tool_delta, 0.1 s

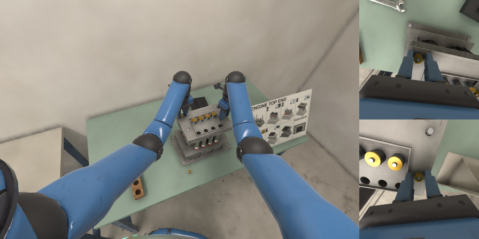R 227 674 556, 0 100 0, 72 0 70, 27. L 11 678 562, 0 100 0, 91 0 40, 27. Base. Camera 924, 0 79 62, 100 0 0

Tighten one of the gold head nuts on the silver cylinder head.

R499500497501501447500 L500499499500501448500 B500500500
